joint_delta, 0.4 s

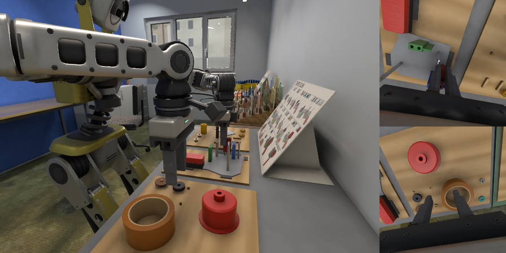R joints 95 61 -99 111 -89 85 -131, 410 -268 123, 0 0 -100, 1 -100 0, 44. L joints 71 24 -78 91 -108 93 65, 458 76 61, 1 0 -100, -1 100 0, 10. Torso joints 380. Base. Camera 542 -583 323, -29 91 -30, 95 30 -2

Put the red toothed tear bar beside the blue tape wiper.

R500499500499500500500500 L485500491490486481493490 B500500500
